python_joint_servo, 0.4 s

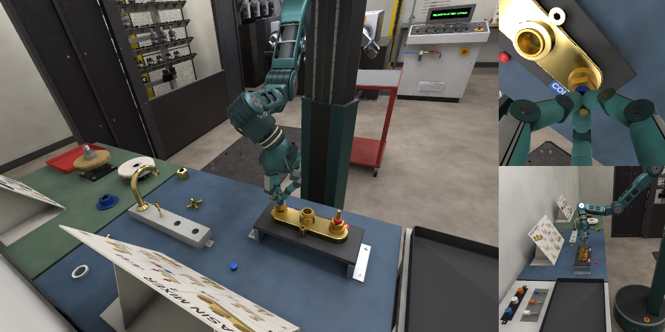R joints -27 36 66 41 -105 90, 474 282 149, 0 0 -100, 60 -80 0, 2, tips 0 -8 152, 9 5 152, -9 5 153. Torso joints 845. Base. Camera 820 645 568, -49 -69 -54, -77 63 -10
arm.servo_j([-0.477, 0.621, 1.150, 0.713, -1.829, 1.570])
arm.gripper.move(0.002)
arm.move_thumb(0.000, -0.008, 0.152)
arm.move_index(0.009, 0.005, 0.152)
arm.move_middle(-0.009, 0.005, 0.153)
torso.move(0.845)
base.move(0.000, 0.000, 0.000)

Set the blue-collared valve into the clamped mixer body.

arm.servo_j([-0.514, 0.434, 1.477, 0.500, -1.417, 2.360])
arm.gripper.move(0.007)
arm.move_thumb(-0.001, 0.007, 0.144)
arm.move_index(-0.012, -0.006, 0.138)
arm.move_middle(0.011, -0.007, 0.138)
